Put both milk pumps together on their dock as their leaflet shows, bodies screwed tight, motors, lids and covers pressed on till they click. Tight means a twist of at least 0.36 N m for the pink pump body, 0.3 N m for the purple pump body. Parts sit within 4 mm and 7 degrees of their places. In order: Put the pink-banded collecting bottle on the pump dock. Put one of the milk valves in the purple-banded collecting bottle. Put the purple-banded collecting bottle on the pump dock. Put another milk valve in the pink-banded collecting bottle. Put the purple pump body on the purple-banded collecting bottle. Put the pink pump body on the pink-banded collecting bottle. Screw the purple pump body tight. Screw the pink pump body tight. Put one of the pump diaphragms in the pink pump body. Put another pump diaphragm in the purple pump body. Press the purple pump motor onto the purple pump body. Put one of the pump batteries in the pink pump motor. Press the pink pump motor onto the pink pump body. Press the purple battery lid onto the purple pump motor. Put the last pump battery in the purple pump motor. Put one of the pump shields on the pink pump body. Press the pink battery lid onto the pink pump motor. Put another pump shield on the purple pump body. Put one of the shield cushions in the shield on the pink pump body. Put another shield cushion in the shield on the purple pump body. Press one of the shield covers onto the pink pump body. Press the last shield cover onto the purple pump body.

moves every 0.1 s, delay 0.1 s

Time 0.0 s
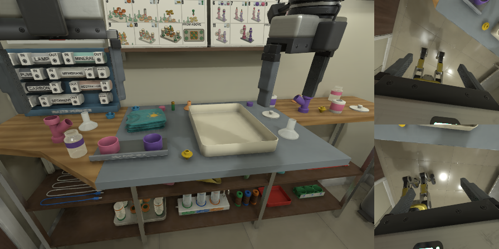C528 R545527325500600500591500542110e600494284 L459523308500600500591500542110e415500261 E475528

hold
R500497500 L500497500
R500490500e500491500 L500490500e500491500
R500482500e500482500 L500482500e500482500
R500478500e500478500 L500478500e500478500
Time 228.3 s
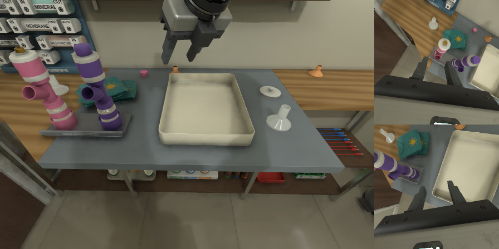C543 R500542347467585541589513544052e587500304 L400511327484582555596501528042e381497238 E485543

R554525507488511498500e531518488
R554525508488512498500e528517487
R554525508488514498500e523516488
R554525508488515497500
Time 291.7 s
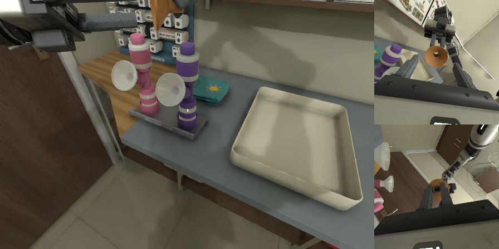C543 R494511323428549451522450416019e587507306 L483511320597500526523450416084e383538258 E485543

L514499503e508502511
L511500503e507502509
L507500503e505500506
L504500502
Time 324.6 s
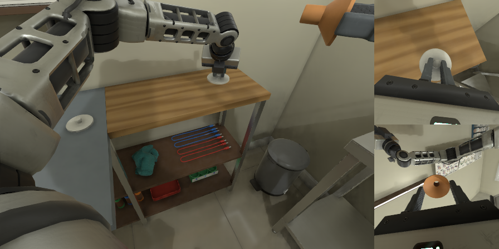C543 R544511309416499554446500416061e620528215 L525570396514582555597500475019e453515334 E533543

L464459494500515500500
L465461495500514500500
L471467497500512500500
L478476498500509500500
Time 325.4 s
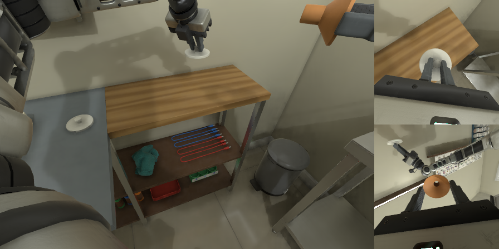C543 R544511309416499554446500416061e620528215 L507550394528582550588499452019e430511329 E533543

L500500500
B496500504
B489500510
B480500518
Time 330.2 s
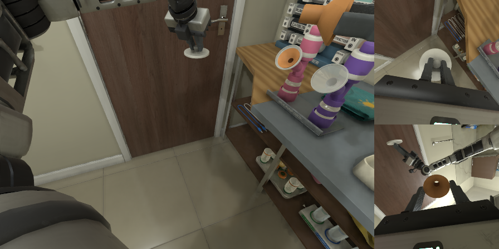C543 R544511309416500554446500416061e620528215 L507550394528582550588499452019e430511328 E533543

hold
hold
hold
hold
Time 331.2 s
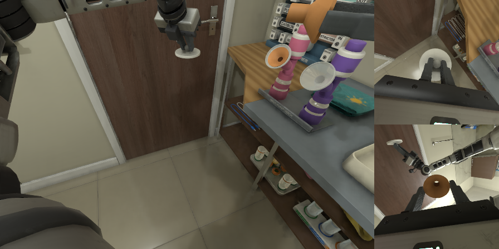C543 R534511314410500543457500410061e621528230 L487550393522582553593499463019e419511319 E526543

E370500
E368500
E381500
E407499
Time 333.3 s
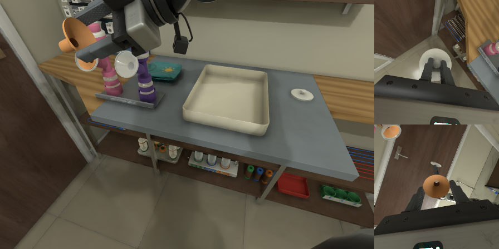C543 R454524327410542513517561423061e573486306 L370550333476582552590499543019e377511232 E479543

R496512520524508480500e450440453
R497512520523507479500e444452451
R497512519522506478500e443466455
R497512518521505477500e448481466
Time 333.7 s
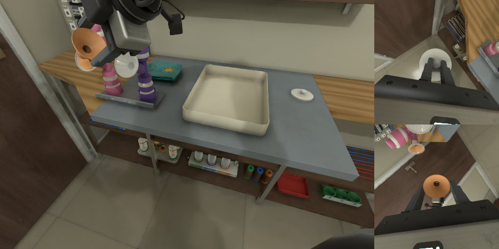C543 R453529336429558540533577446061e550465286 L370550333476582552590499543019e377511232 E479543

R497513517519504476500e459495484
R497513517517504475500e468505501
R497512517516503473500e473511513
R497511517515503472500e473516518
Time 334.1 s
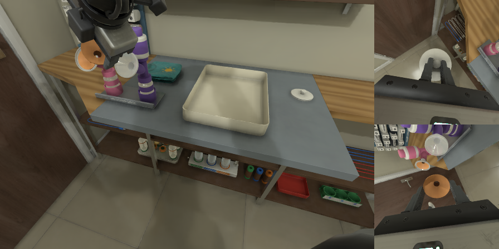C543 R452534344457567560560571464061e535466285 L370550333476582552590499543019e377511232 E479543

R498511516513503472500e472520519
R498511516511503472500e470524519
R499510516510503471500e468528519
R499510515508503470500e466532517
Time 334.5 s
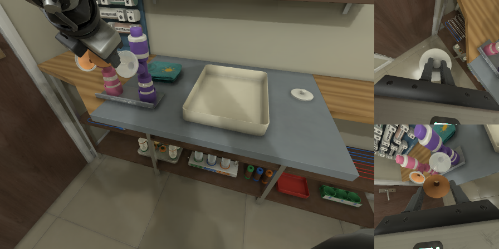C543 R451539351489567574585545472061e522477294 L370550333476582552590499543019e377511232 E479543

R499510515506503470500e465536515
R499509514504503471500e466539511
R499507511503503476500e471535506
R500504507502502482500e478527503
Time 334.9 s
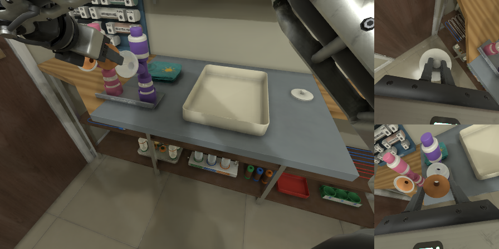C543 R450543357520560577595508469061e507493298 L370550333476582552590499543019e378511232 E479543

R500502504501501491500
hold
R500500500501500500500
hold
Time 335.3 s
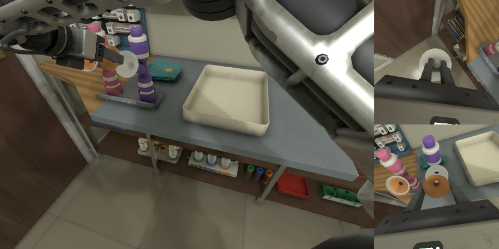C543 R450543358526557578595500468061e504497299 L370550333476582552590499543019e377511232 E479543

R500500500
R501500502
R502501504499500500500
R503502505
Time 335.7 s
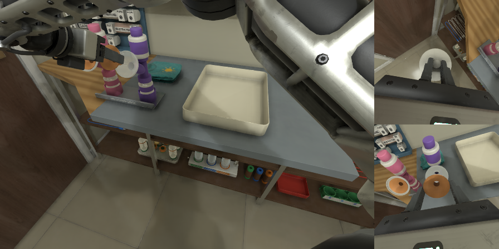C543 R450544359526557578595500468061e505497299 L370550333476582552590499543019e377511232 E479543

R503503505
R502503505500499501500e505503506
R502503504e504504507
R502503504e502504505
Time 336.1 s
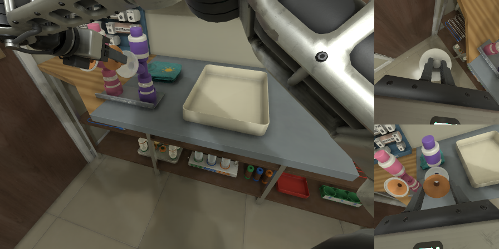C543 R452545361525558578595501469061e506498301 L370550333476582552590499543019e377511232 E479543

R501503504e501504504
R501503505e501505504
R502503505e501505505
R502503505
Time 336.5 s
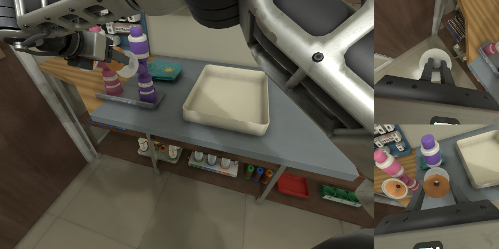C543 R452546363525558578595501469061e507500303 L370550333476582552590499543019e377511232 E479543

R502503504
R501503504
R501503504e501506504
R501503504e501507505
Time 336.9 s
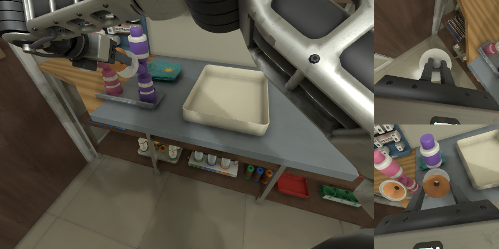C543 R453547365525558578595501469061e508501304 L370550333476582552590499543019e377511232 E479543

R502503505
R502503505
R501504504
R501504504
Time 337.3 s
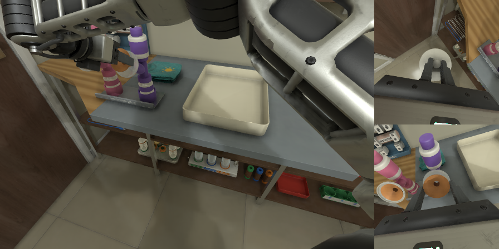C543 R453549367525558578595501469061e508503306 L370550333476582552590499543019e377511232 E479543

R501503504
R502502505
R502503505
R502503504
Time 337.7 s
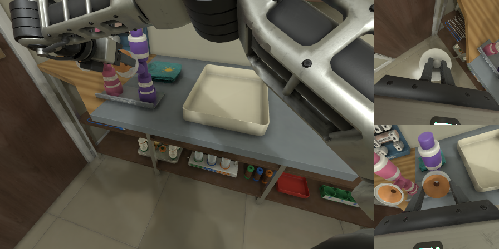C543 R454550369525558578595501469061e508504306 L370550333476582552590499543019e377511232 E479543

R501503504
R501504505
R501504505
R501502503
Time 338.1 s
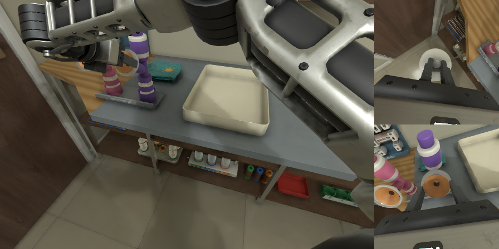C543 R455552371525558578595501469061e508505307 L370550333476582552590499543019e377511232 E479543

hold
hold
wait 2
R500500500500500500514
R500500500500500500511
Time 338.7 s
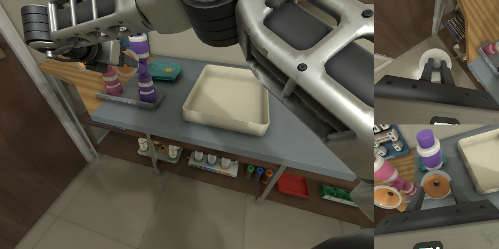C543 R455552371525558578595501469061e509505307 L370550333476582552590499543019e377511232 E479543

hold
hold
hold
R499498498
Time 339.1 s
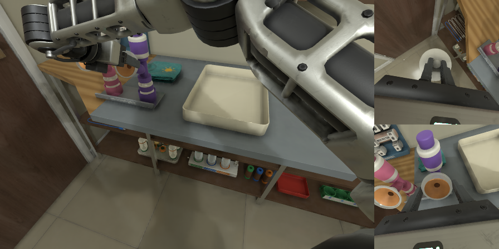C543 R455552371525558578595501469072e509505307 L370550333476582552590499543019e377511232 E479543

R499497495
R498496494
R499497496
R499499498
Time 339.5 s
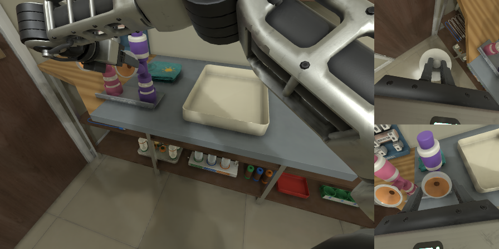C543 R454551369525558578595501469072e508504306 L370550333476582552590499543019e377511232 E479543

hold
R500500500500500500460
R500500500500500500460
R500500500500500500460
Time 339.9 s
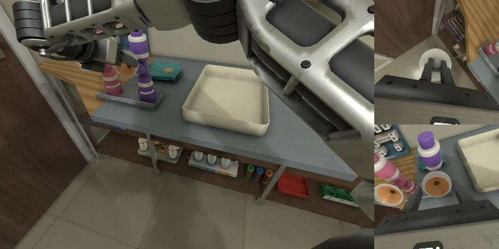C543 R454550369525558578595501469048e508504306 L370550333476582552590499543019e377511232 E479543

R500500500500500500466
hold
hold
hold
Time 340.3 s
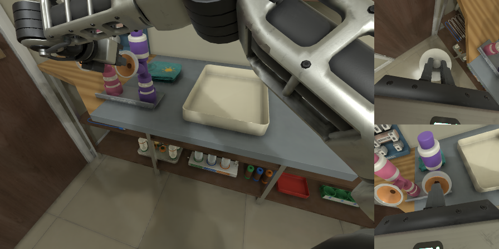C543 R454550369525558578595501469000e508504306 L370550333476582552590499543019e377511232 E479543

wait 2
R501502502
R501505505
R502507507
R502507507
R503506507
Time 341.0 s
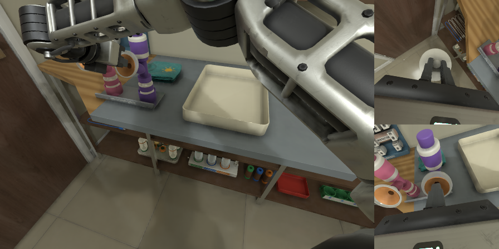C543 R455553371525558578595501469000e508506307 L370550333476582552590499543019e377511232 E479543

R502505506e501508505
R502504506e502509506
R502504505e501506504
R502503504e500505503
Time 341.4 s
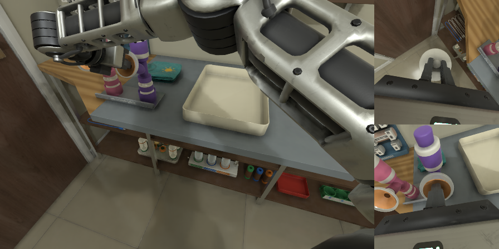C543 R456555374525558578595501469000e509509309 L370550333476582552590499543019e377511232 E479543

R501502503
hold
hold
hold
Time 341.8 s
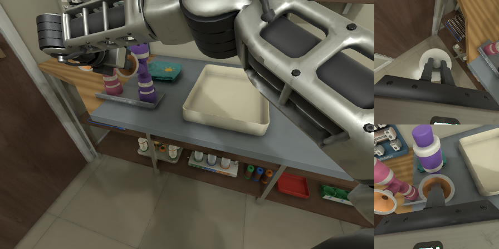C543 R456556375525558578595501469000e509510310 L370550333476582552590499543019e377511232 E479543

hold
R498496494 L510499509506500500500
R496490487 L521498518512501499500
R497485480499501500500 L531497526518502498500
R501483476 L538495532523502498500
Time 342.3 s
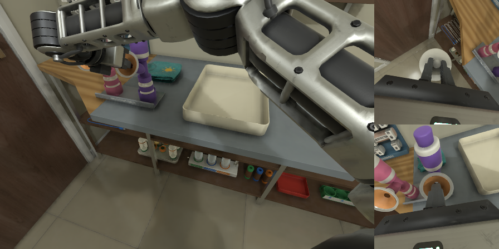C543 R455553371525558578595501469000e510507308 L376549338477575562591493542019e377513233 E479543

R514487479499502501500 L542494534525502497500e502507511
R530492487498503501540 L544494535525503497500e503510515
R544499496497504502540 L544494535525504497500e504517519
R553505502496505502538 L544493534525505496500
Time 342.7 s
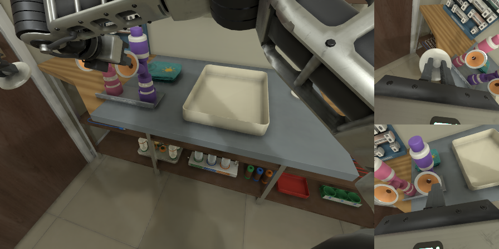C543 R464548363526560575594501466021e521498311 L395547353482548586591476532019e379518240 E479543

R557509507496506502500 L544493533524505496500
R557509510496506502500 L541493531523504496500
R557510511496505502500 L533494525520503497500
R556510511497505502500 L524496518515503498500e512528517
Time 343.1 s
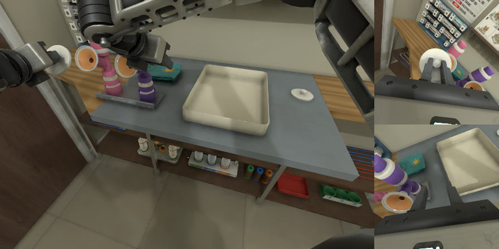C543 R488551366530565570591502459044e543496316 L413544367491517598591462515019e384533251 E479543

R555510512497505502500 L512497510509502499500e507513509
R555510513497505502500 L503499503e503504504
R555510513497505502500
R554509513497505501500
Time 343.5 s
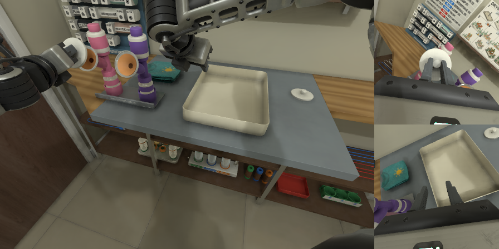C543 R513556372532569565588504452044e564498316 L418544371493506600591459508019e386537254 E479543

R554510513497505501500
R554510514497506502500e541518493
R554510514497505502500
R554511515497505501500e535520490
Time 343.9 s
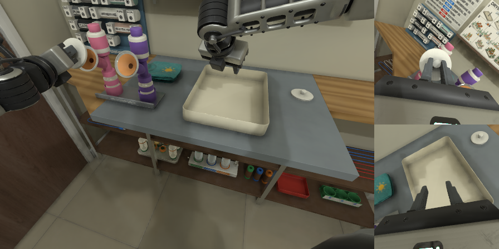C543 R537560378535573559584504445044e582505313 L418544371493506600591459508019e385537254 E479543

R553511515497505501500e532522489
R553512515497505501500e527520489
R553513515498505501500e523515488
R553513514498505501500e519510488
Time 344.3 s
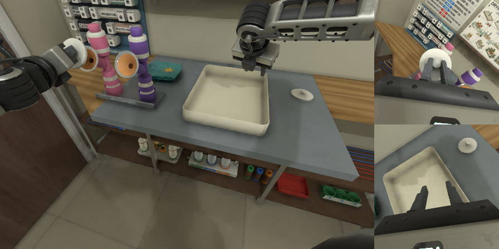C543 R561565385538576553579503439044e594514308 L418544371493506600591459509019e385537254 E479543

R553513514497505501500e517513489
R553514514497505501500e514515491
R553516513498505501500e510513494
R552515512498505501500
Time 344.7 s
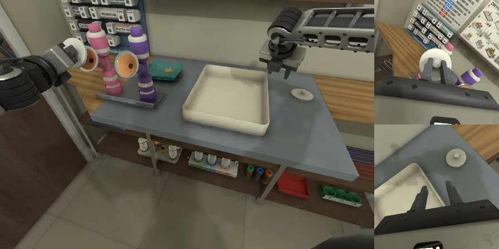C543 R584572391540579546575501433044e600519304 L418543371493506600591459509019e385537254 E479543

R552515511498505501500
R549516511498505501500
R540513509498504501500
R529509506499503500500
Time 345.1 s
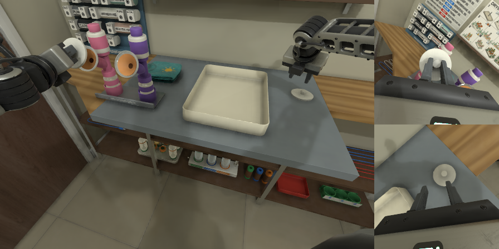C543 R607579396542582540569500428044e601523305 L418543371493506600591459509019e385537254 E479543

R515505503
hold
R500500500500500500500
hold
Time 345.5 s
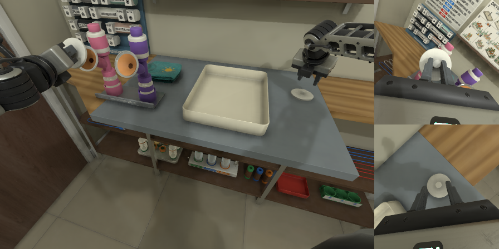C543 R613580397543582539568500426044e600524305 L418543371493506600591459509019e385537254 E479543

R500501501 L499500499
R502506502 L493497497
R505513504 L485494495
R507518505500500501500 L478491492
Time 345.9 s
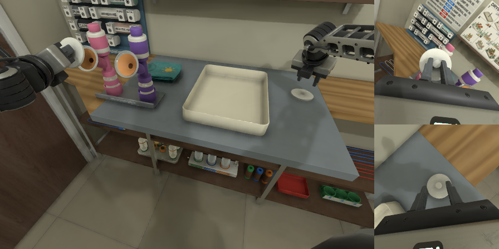C543 R614583398543582539568500426044e599525306 L415542369493506600591459509019e384536252 E479543

R506520504 L473491490
R503519503 L476492490
R501516501 L482493493
R501512500 L491496497
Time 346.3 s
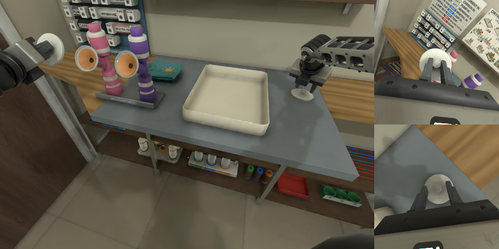C543 R615592399542582539568500426044e597528308 L405538366493506600591459508019e380534245 E479543

R501508500500500500460 L497499499
R500504500500500500460
R499501500500500500470
hold
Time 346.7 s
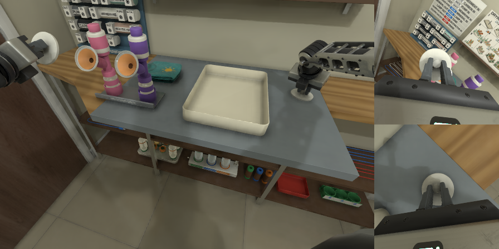C543 R616594399542582539568500426018e597529308 L404538365493506600591459509019e380534244 E479543

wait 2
R500499500
R499494499
R498486497
R493476494
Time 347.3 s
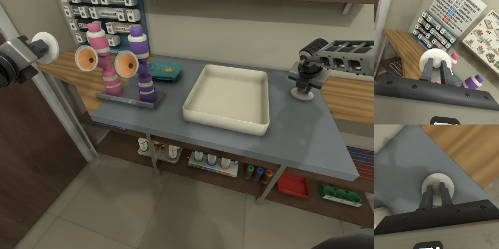C543 R615591398542582539568500426018e598528307 L404538365493506600591459509019e380534244 E479543

R488468491500499500500
R478465488500497500500
R468466486501494499500e512488487
R457470487501490498500e509488488
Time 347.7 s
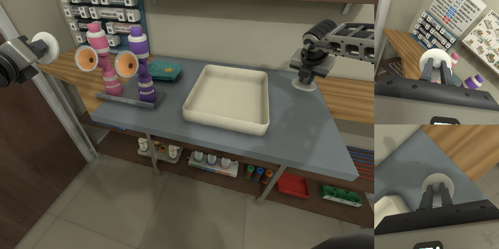C543 R605576393540581542572500430018e603522302 L404538365493506600591459509019e379534244 E479543

R450475488501487498500
R447478488502486497500
R446478487503485496500
R445477487503485496500
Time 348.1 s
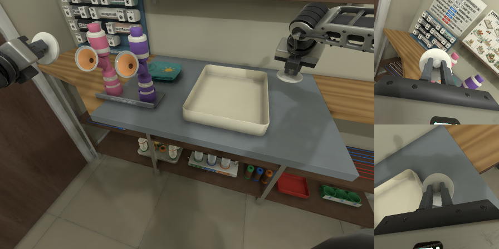C543 R583565388534578553585499447018e605520300 L404538365493506600591459509019e380534244 E479543

R446477486503485496500
R446478485503485496500
R447478485503485495500e489485507
R447477485503485495500e485482509
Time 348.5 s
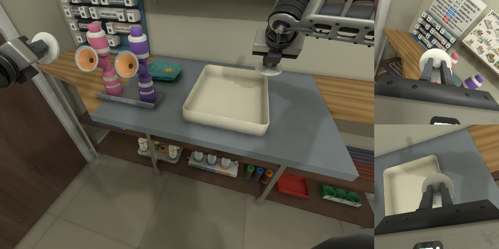C543 R559555381526573564594495467018e601515302 L404538365493506600591459509019e379534244 E479543

R446478484504485495500e483483510
R446479483505485494500
R446479483505485493500
R446480484505485493500
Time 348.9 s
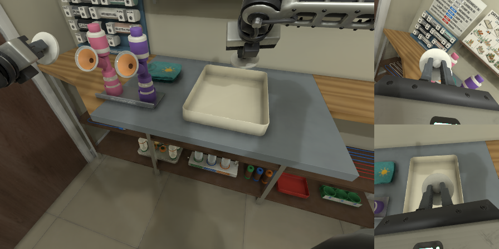C543 R535545374517566573599487489018e592507307 L404538365493506600591459509019e379534244 E479543

R445482484506485492500
R444483484507485492500
R444485484507485492500e463480509
R443488485508484491500
